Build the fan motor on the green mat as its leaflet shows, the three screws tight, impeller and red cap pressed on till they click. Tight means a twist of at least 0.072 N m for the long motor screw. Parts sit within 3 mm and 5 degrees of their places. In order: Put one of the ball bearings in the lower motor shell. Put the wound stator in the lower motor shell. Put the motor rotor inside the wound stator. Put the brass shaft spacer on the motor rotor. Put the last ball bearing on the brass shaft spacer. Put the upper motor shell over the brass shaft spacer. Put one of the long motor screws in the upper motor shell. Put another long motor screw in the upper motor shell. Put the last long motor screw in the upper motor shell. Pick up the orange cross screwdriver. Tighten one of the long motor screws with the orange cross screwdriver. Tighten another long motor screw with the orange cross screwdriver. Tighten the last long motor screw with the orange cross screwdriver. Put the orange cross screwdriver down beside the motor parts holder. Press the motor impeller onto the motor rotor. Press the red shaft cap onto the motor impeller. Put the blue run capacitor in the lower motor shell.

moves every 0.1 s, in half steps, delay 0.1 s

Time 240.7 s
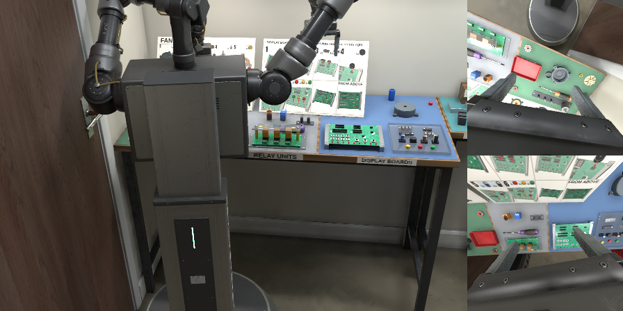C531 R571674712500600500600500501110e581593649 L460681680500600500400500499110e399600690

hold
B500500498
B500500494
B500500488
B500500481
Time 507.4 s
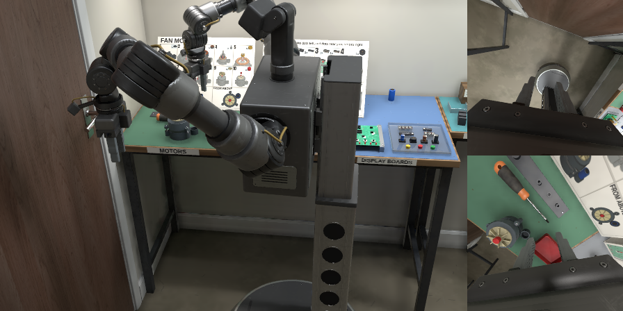C531 R457709718500600500562500579042e514619730 L419669536500600500509500600039e454594483

B500500476
R502500504 B500500463
L501498506 B500500451
B500500442
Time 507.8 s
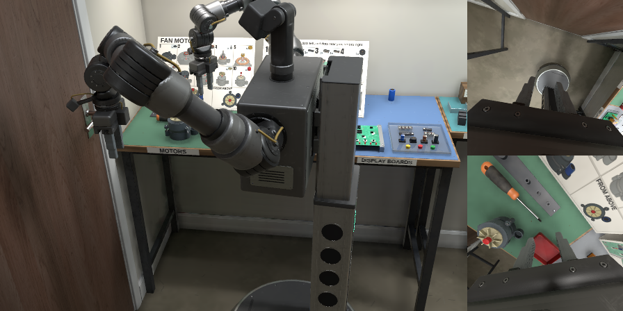C531 R466708722500600500566500575042e523618732 L417669543500600500515500599039e449594488

R502500501 B500500433
R503500499 L500500500 B500500426
L500500500 B500500421
R503500499500502500500 B500500419
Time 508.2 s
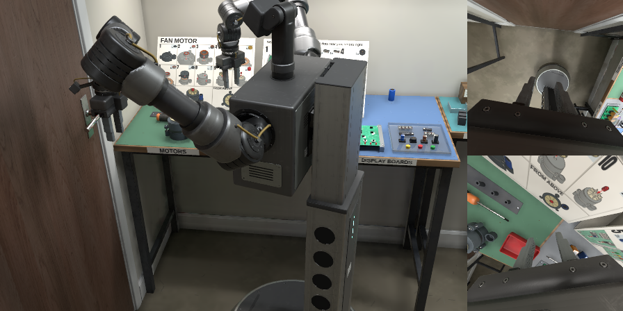C531 R493709734500600500579500561042e551619732 L412669566500600500533500595039e433594506

B500500418
B500500421
B500500425
B500500432
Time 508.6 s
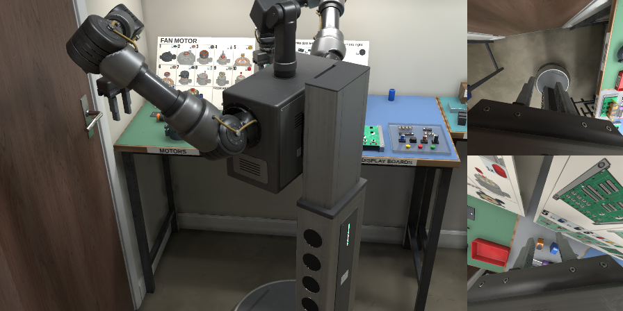C531 R529709740500600500591500541042e586619725 L412669596500600500553500585039e419594533

B500500440
B500500451
B500500461
R497498501 B500500474
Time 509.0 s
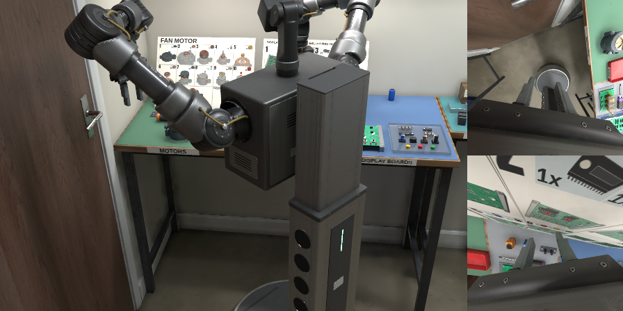C531 R558709739500600500597500524042e610619715 L417669618500600500568500574039e412594555

R496498500500498500500 L498500496 B500500487
hold
R497500498
hold
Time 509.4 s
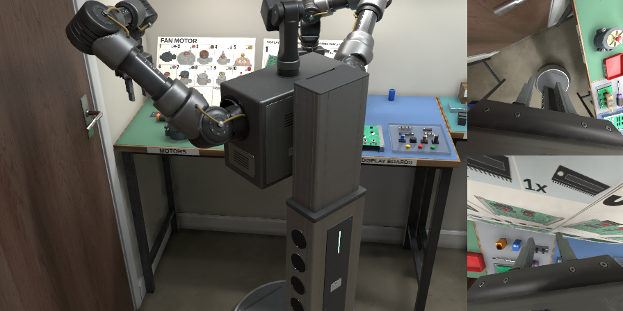C531 R565709738500600500598500520042e617619711 L418669624500600500571500570039e411594561

hold
hold
R500472500
R499442502502502501500
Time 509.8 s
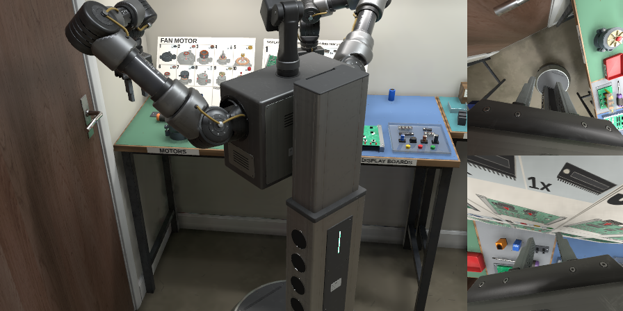C531 R565709738500600500598500520042e616619711 L418669624500600500571500570039e411594561

R503408499503506499500e503442462
R511394490503508499500e504430448
R524386484504508500500e511422432
R539392475504508500500e526434427
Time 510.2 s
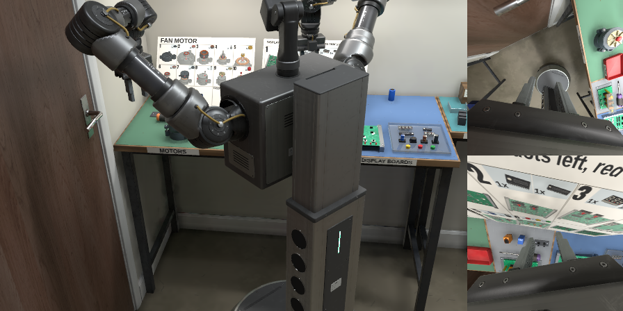C531 R565693738500600501598500517042e617609705 L418669624500600500571500570039e411594561

R560414467503508499500e542446420
R577438458503508499500e554460416
R593468452503508499500e568478413
R600492449503508499500e572490413
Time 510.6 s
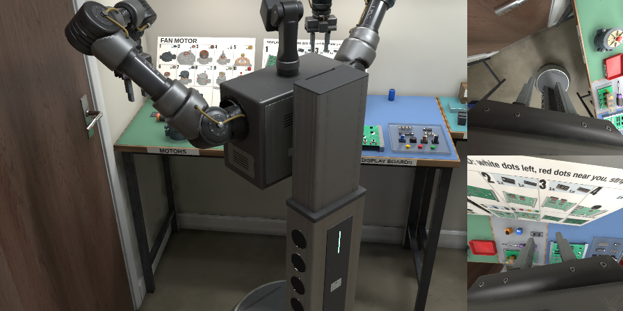C531 R576675732499600504599500512042e625598689 L418669624500600500571500570039e411594561

R606508450503508499500e577506418
R606516455503508499500e570508417
R610522467503508499500e565518425
R612522482503508499500
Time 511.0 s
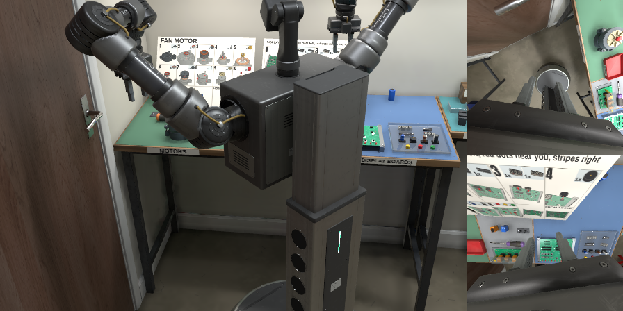C531 R596675722499600507600501506042e640598672 L418669624500600500571500570039e411594561

R611524503504508498500e542520451
R610524523504508498500e520506463
R606522545504508498500e507504488
R602520563504508498500
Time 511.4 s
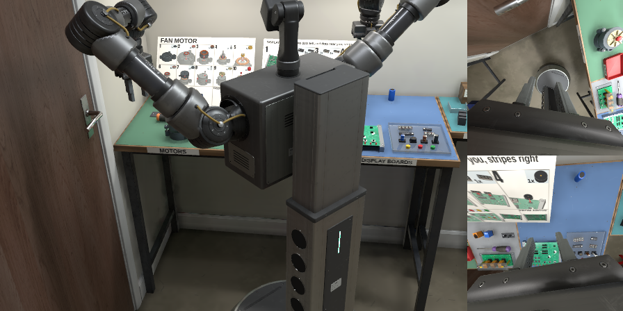C531 R618680721499600509600501501042e649602661 L418669624500600500571500570039e411594561

R591522577504508498500
R585526588504508498500
R578534591505508496500
R571544586505508496500
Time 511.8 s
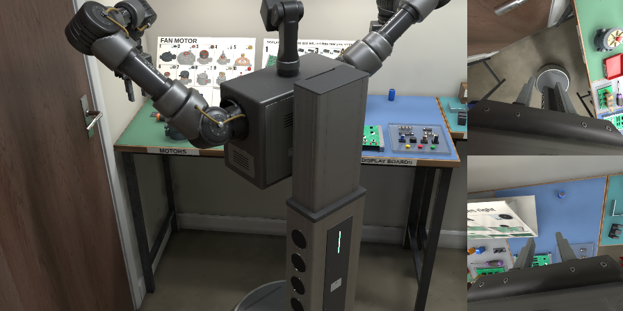C531 R636684735499599511600501496042e650606666 L418669624500600500571500570039e411594561

R562560578507508497500
R554576569506508499500
R542596554506508499500
R532608539504508498500
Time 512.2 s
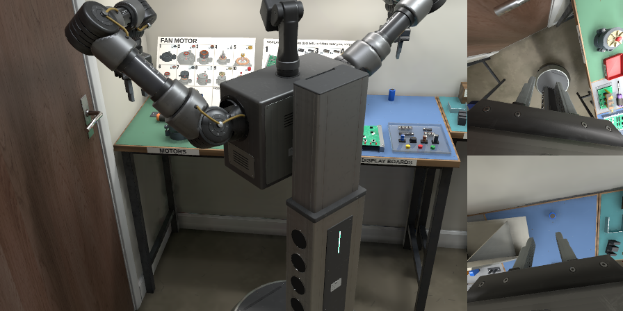C531 R649695750501599514600501490042e650614678 L418669624500600500571500570039e411594561

R519614523505508496500e519566526
R510610511505508496500e517558518
R501588503504506498500
R499562502503504499500
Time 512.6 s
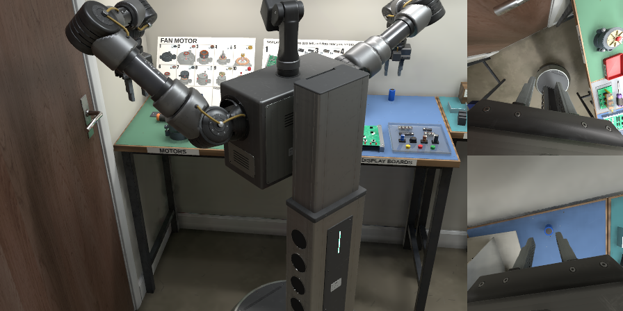C531 R653716755503599516599500485042e653627685 L418669624500600500571500570039e411594561

R500536500
R503518499
hold
R500502500
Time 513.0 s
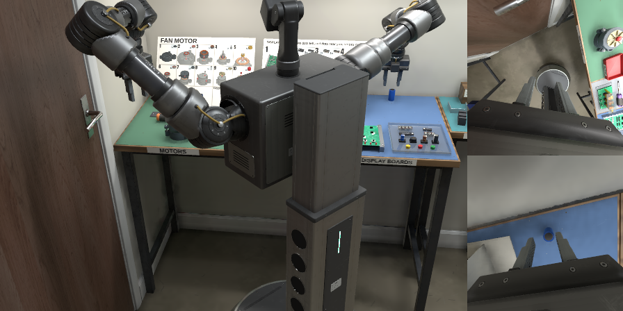C531 R653725755503598517599500483042e654632686 L418669624500600500571500570039e411594561

hold
hold
hold
R505516496
R509532494
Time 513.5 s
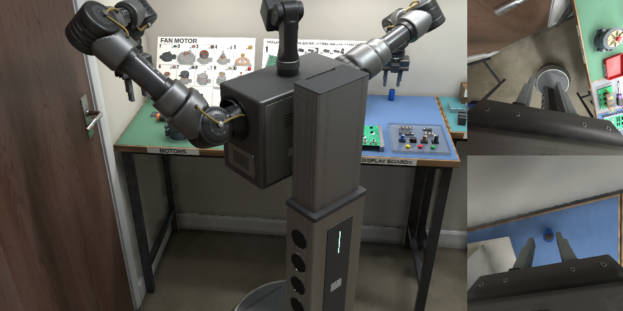C531 R653726756503598517599500483042e654633686 L418669624500600500571500570039e411594561

R509538494
R506530499
R502520501
R499514502
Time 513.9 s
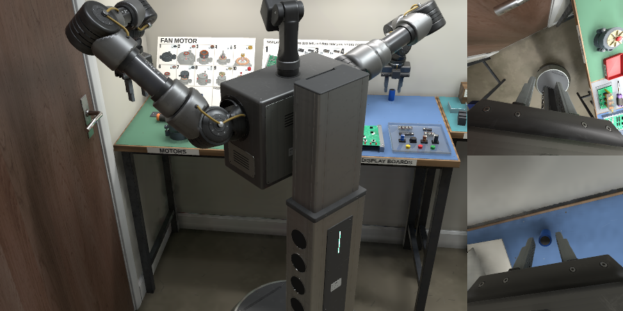C531 R655732755503598517599500483042e655636686 L418669624500600500571500570039e411594561

hold
hold
R501500498
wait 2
R498500499502500501477
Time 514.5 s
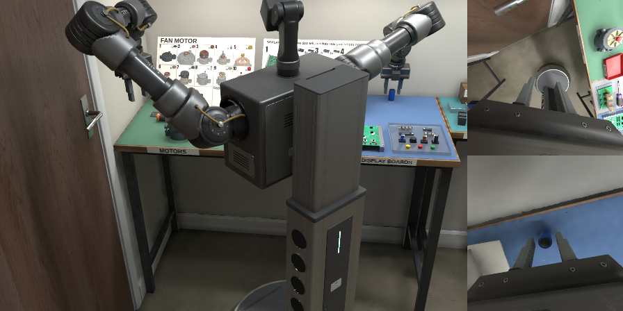C531 R655734755503598517599500483042e655637687 L418669624500600500571500570039e411594561

hold
R500498500
hold
hold
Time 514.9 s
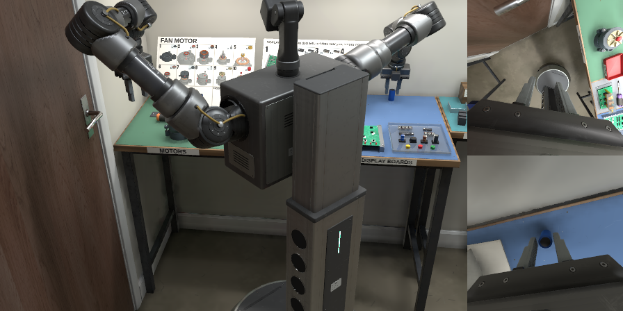C531 R655734755503598518599500483025e655637687 L418669624500600500571500570039e411594561

hold
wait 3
R500482500
R500458500
R501420498
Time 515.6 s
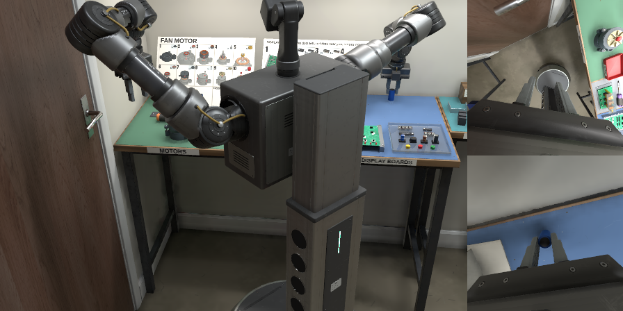C531 R655733755503598518599500483024e655636686 L418669624500600500571500570039e411594561

R498392492
R490374482
R478378470
R465394450
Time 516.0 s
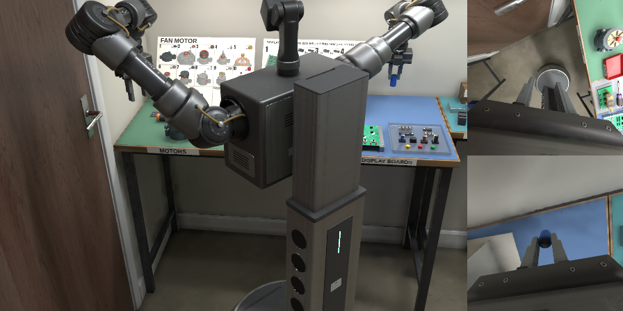C531 R654714753503598518599500483024e654626681 L418669624500600500571500570039e411594561

R451414430
R438442410e505448423
R429466398497498501500
R422488393497490501500
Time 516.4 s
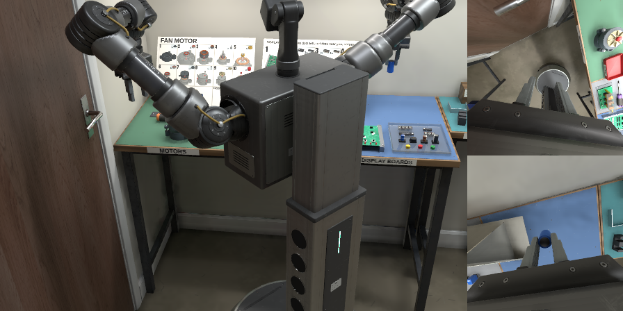C531 R645696741503598519599500483024e654613668 L418669624500600500571500570039e411594561

R417500399494480501500
R404506412492468502500
R391508433490456501500
R378508462488450500500
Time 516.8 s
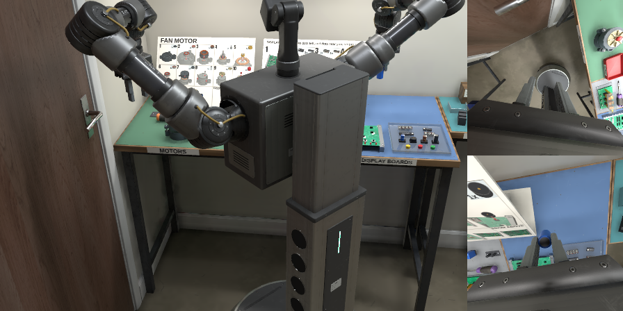C531 R629695722502599517600499495024e656609657 L418669624500600500571500570039e411594561

R373510489488450500500
R372508517488450500500e444486602
R373506534491448499500e424480608
R379504548491450499500
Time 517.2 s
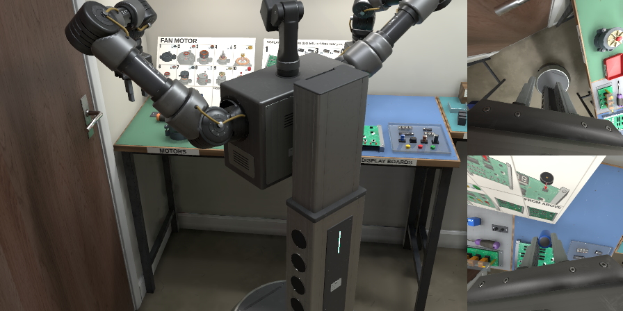C531 R605696718498600510596499528024e649607670 L418669624500600500571500570039e411594561

R380506553492450497500
R386516559492450497500
R397532556493452496500
R430550541494462499500
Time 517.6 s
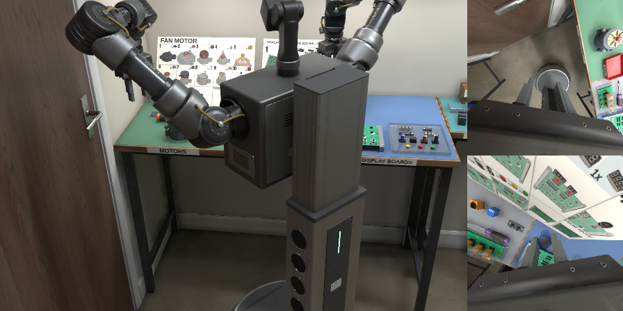C531 R582697728499600503581499559024e628602690 L418669624500600500571500570039e411594561

R466556521497476501500
R491540506499488502500
hold
hold
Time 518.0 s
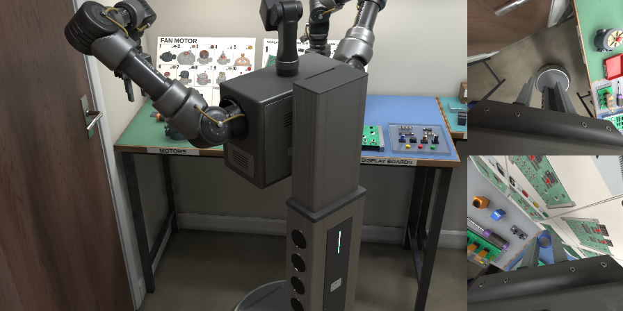C531 R573706734501600500568500573024e617605701 L418669624500600500571500570039e411594561

hold
hold
B500500502
B500500511
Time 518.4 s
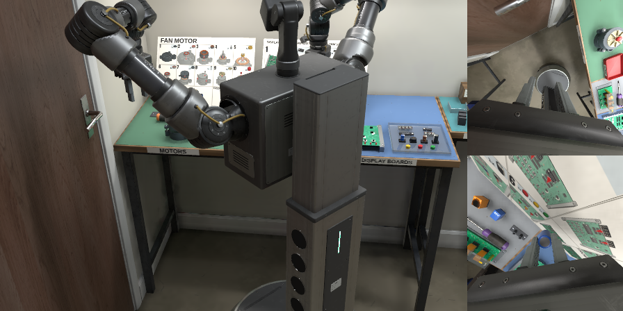C531 R573706733500600500568500573024e617605701 L418669624500600500571500570039e411594561

B500500524
R497498498 L498500496 B500500539
R494498499 B500500550
B500500560
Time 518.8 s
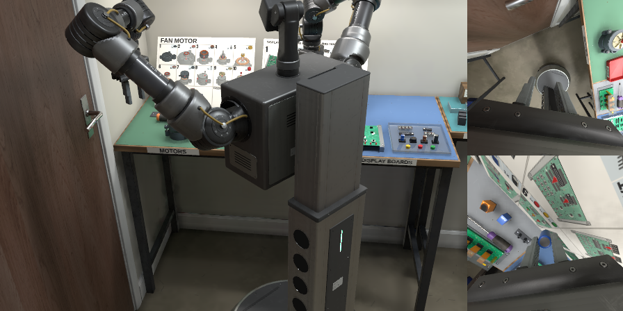C531 R564707735500600500563500577024e609605706 L416669617500600500567500575039e412594553

L499500497 B500500569
R500500500 B500500576
R498500499 B500500578
B500500580
